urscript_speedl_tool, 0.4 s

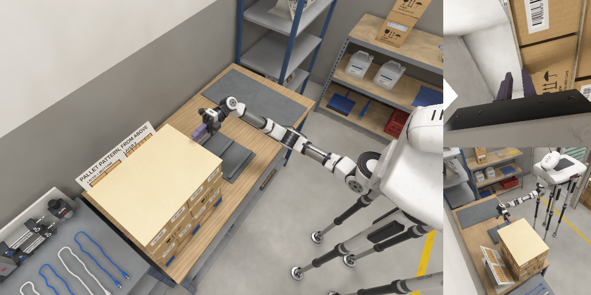R -104 799 595, -61 2 -79, 1 100 1, 20. Base. Camera 2081, 0 83 56, 100 0 0

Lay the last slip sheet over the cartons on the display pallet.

speedl(in_tool([0.002, -0.022, -0.075, 0.00, 0.00, 0.00]), a=5)
rq_move(116)
set_base([0.000, 0.000, 0.000])
